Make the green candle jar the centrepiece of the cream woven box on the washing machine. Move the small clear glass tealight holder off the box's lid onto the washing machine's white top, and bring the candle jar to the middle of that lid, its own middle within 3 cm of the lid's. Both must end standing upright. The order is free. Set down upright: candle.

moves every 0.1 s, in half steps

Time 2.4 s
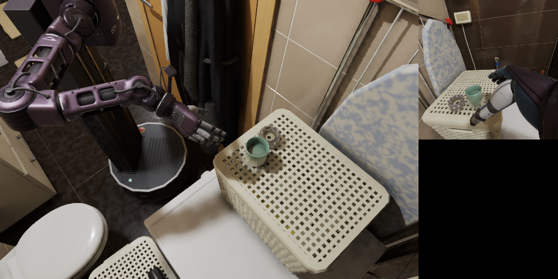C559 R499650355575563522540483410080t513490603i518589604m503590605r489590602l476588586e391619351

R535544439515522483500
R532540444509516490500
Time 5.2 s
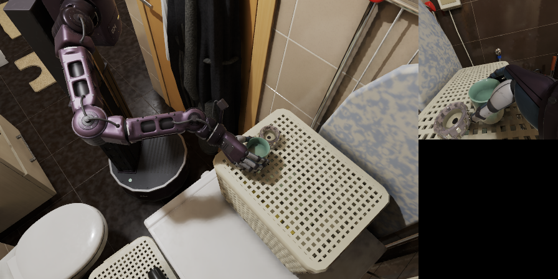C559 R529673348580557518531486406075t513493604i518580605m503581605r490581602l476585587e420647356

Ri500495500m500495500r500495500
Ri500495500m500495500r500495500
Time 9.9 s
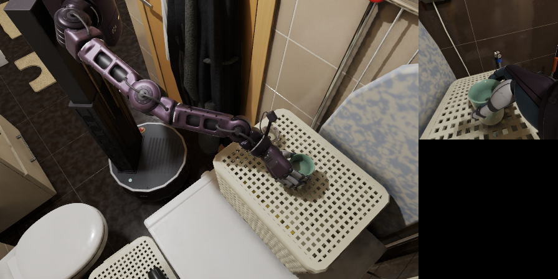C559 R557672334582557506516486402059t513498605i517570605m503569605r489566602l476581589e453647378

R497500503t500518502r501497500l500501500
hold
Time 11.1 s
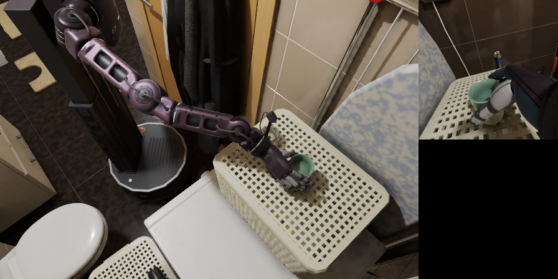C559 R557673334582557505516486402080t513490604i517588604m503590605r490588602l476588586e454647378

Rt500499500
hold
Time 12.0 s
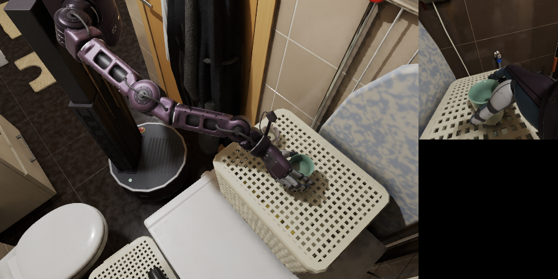C559 R556672334582557505516486402080t513490603i517586605m504589605r490590602l476588586e453647378

R457470497498498501500
R441458494496494505500
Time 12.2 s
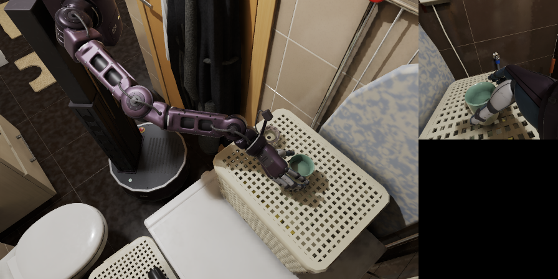C559 R552669333582557505516485402080t513490603i517586605m504589605r490590602l476588586e449648373

R438452493492486514500
R441454496486480521500
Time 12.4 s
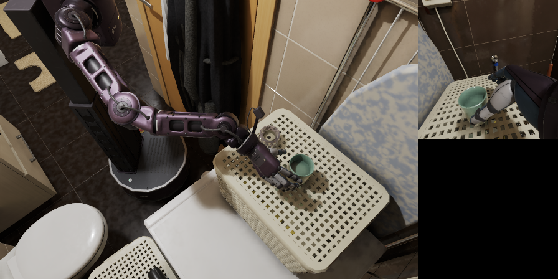C559 R546665332579561507521484404080t513490603i517586605m504589605r490590602l476588586e442647367

R451462503482474526500
R458468511482472528500
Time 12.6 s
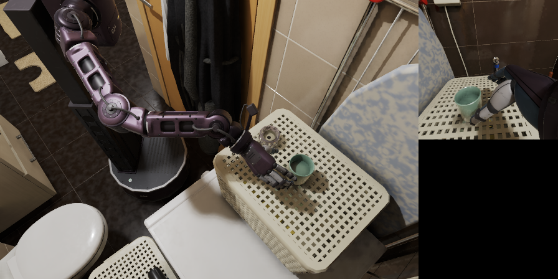C559 R542662332573568509531480407080t513490603i517586605m504589605r490590602l476588586e437644363

R465472522481472530500e468460475
R471478531481472530500
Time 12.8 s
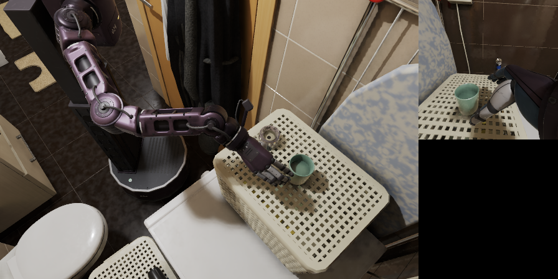C559 R538660334565575511541478411080t513490603i517586605m504589605r490590602l476588586e434640361

R481486538481472530500
R490492543484472529500
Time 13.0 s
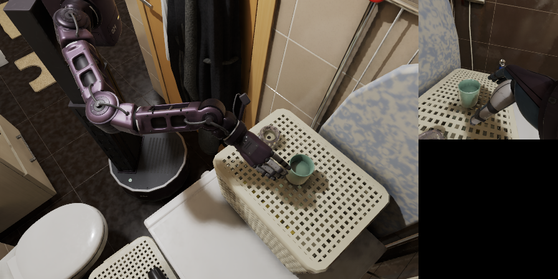C559 R537659337556582512550477417080t513490603i517586605m504589605r490590602l476588586e432638359

R498498545484472529500
R501500548482472528500
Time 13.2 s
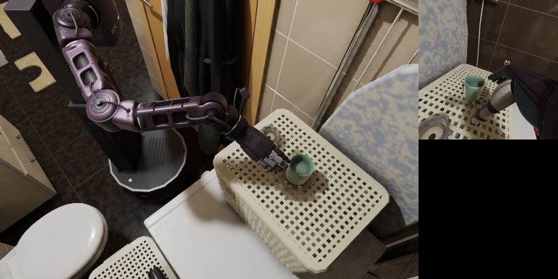C559 R536659342548587512560478423080t513490603i517586605m504589605r490590602l476588586e433636360

R504502547482474528500
R504504547482474528500
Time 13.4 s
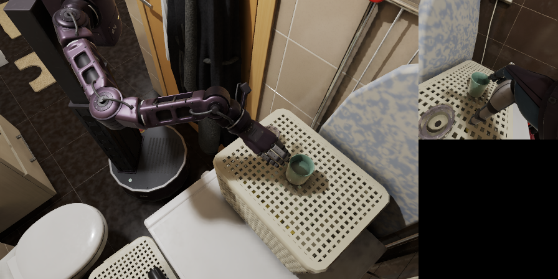C559 R536660346539592510568479430080t513490603i517586605m504589605r490590602l476588586e435635361

R506504547482474528500
R505506549482474528500
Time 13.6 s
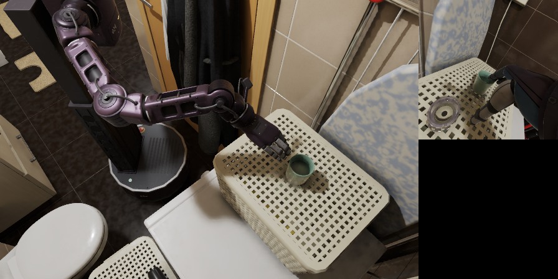C559 R537661350529595507575482437080t513490603i517586605m504589605r490590602l476588586e438634362

R506506554482474528500
R505506557482474528500
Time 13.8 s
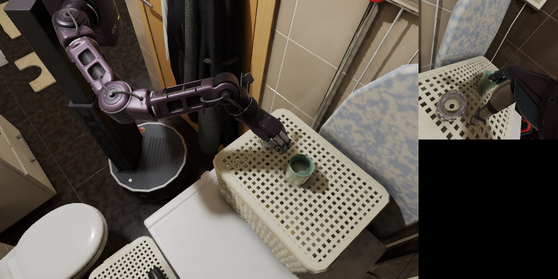C559 R537661353522597505580484442080t513490603i517586605m504589605r490590602l476588586e441634364

R505506564482474526500
R504508568485476525500
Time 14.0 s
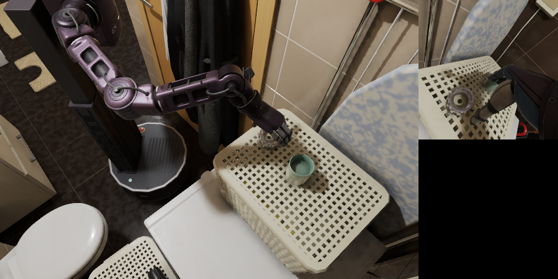C559 R538662360512599500587490452080t513490603i517586605m504589605r490590602l476588586e444633366

R503506557489484516500
R502506540
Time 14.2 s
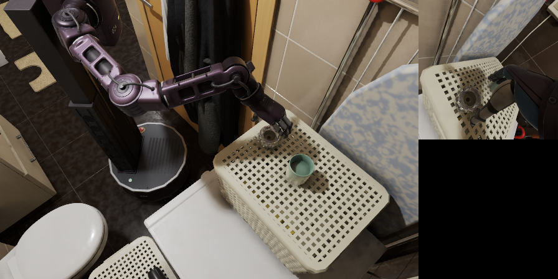C559 R538663365507600497590492457080t513490603i517586605m504589605r490590602l476588586e447632368

R499502520499500502500
hold
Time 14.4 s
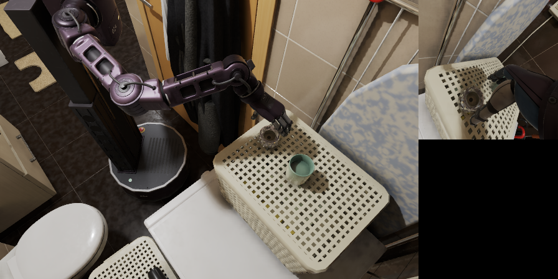C559 R538664366506600497590493457080t513490603i517586605m504589605r490590602l476588586e447633369

R496498505
hold
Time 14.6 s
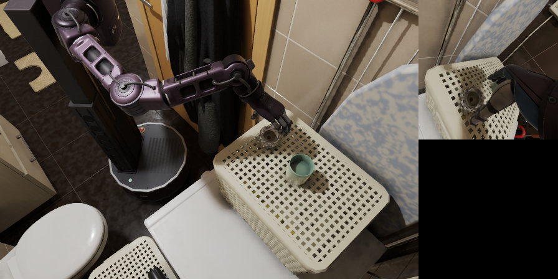C559 R538663366506600497590493456080t513490603i517586605m504589605r490590602l476588586e447633369

hold
R502508501
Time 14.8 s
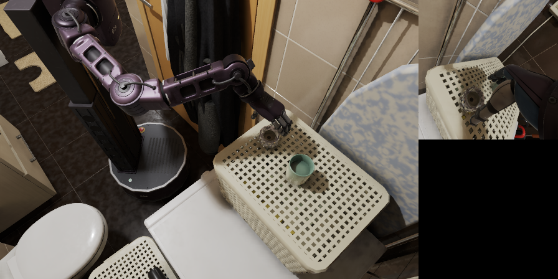C559 R538664367506600497590493456080t513490603i517586605m504589605r490590602l476588586e447633369

R506518500
R511540499
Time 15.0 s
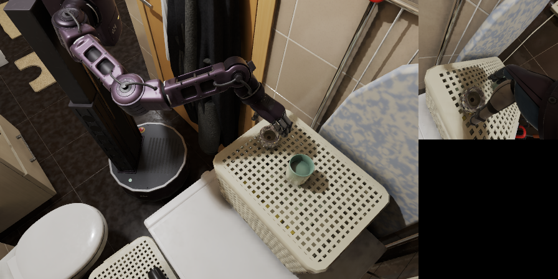C559 R539666366506600497590493456080t513490603i517586605m504589605r490590602l476588586e448633369

R513554499e508516508
R511564499
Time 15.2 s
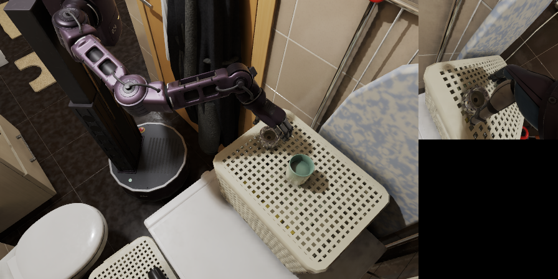C559 R540671366506600497590493456080t513490603i517586605m504589605r490590602l476588586e449635370

R504562501t500505501i500498500m500495500r500494500l500497502
R499550502
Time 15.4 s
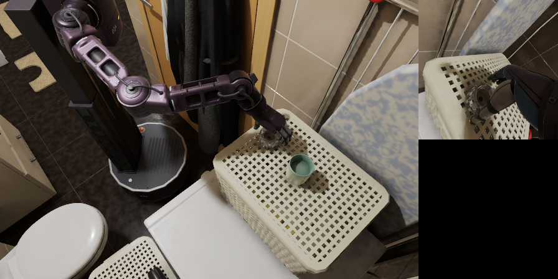C559 R541677366506600497590493456080t513492604i517583606m504587605r490587602l476586587e449637371

R497532503t500506502i500501500m500499501l500497502
Rt500510502i501500500m500499501
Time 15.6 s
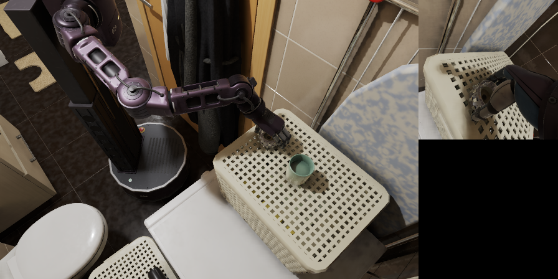C559 R541680366506600497590493456076t513495605i517582606m504586606r490584602l476585588e449639371

R497504503t500503501i501505499m500499500
Rt500509501i500499500m500495500
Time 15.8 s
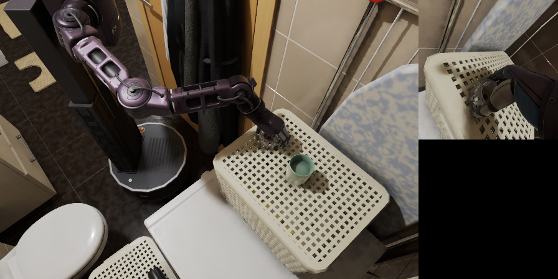C559 R541681366506600497590493456072t513499606i518584606m504585606r490584602l476584588e449639371

Rt500509501i500498501r500496500l500497501
Rt500514501i499494502m500496500
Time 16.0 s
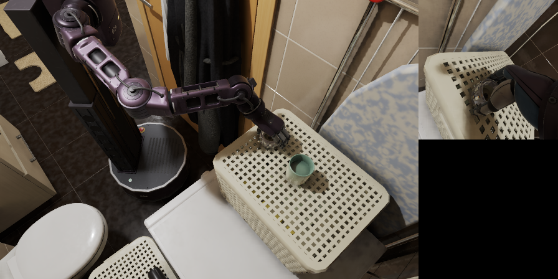C559 R541681366506600497590493456064t513505606i518582606m504582606r490582602l476582589e449639371

Rt500513500i500494501m500496500l500497501
Ri500495501
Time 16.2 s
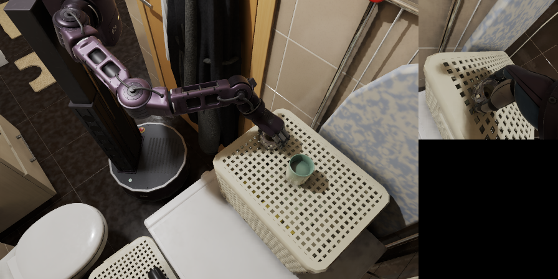C559 R541681366506600497590493456058t513509607i518580607m504580606r490581602l476581589e449639371

Rt500509499i500495501m500497500r500498500l500499501
Ri500494501m500497500l500498501
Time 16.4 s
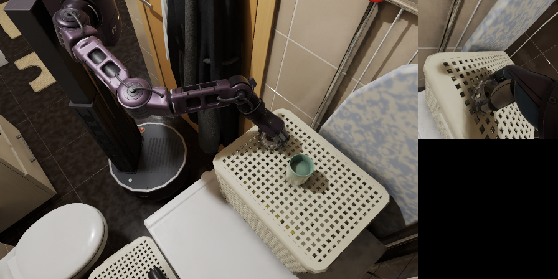C559 R541681366506600497590493456057t513510606i518581607m504579606r490580602l476581589e449639371

Rr500498500
Rt501509499i499493501r500498500
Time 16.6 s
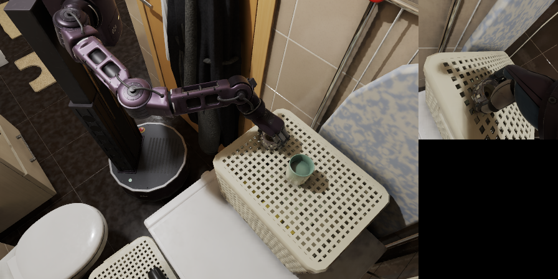C559 R541681366506600497590493456056t512509606i518578607m504578606r490579602l476579590e449639371

Rt501510499i499494500m500498500l500499501
Rt501511499r499498500
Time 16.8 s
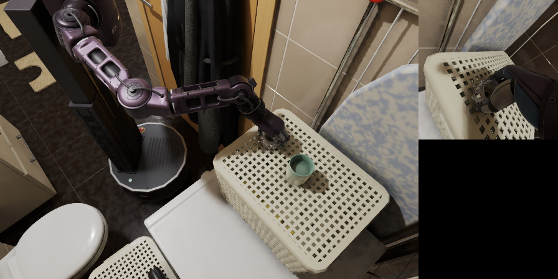C559 R541681366506600497590493456055t513510606i517577607m504578606r490578602l476579590e449639371

R497492503m500497500l501498501
R497484503t501511499m500496500r500498500
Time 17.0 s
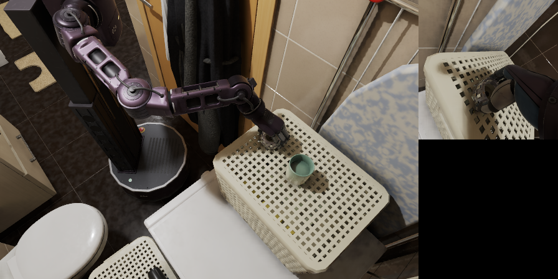C559 R541680366506600497590493456054t513510606i517577607m504578606r489577602l477578591e449639371

R499470502t501512498i500495500m500495499r500498500
R499454502l500499500
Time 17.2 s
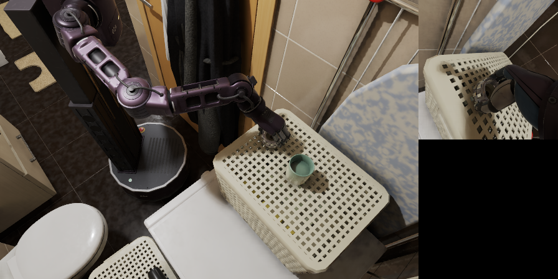C559 R541678366506600497590493456054t513511605i517577606m504578605r489575602l477577591e449638371

R497448503t500512498i500493500m500494499r500498500l500498501
R497456503t500513498i500492500m500492500r500496500l500497501
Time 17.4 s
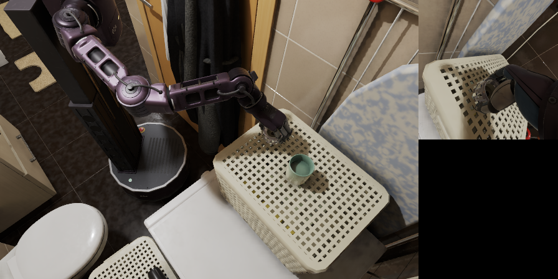C559 R541673366506600497590493456054t513511605i517576606m504578605r489575602l477576591e449636371

R497472503t500514498i500491500m500491500r500495500l500496500
R498486501t500515498
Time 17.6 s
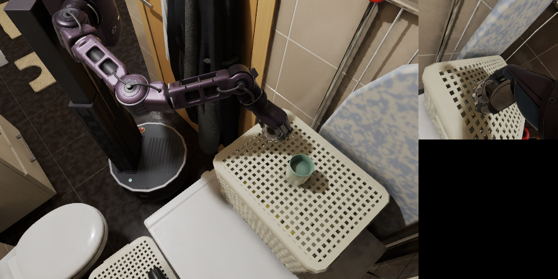C559 R541671366506600497590493456053t513510605i517575606m504576605r489573602l477572592e449635371

hold
Rt500517497r500498500
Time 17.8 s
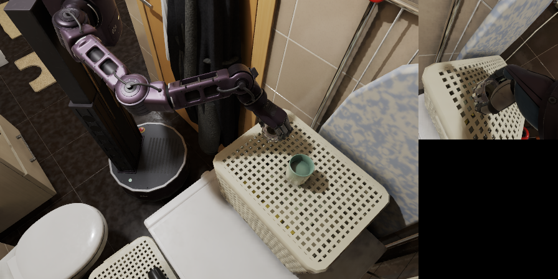C559 R541671366506600497590493456053t514510605i517575606m503576605r489572602l477572591e449635371

hold
hold
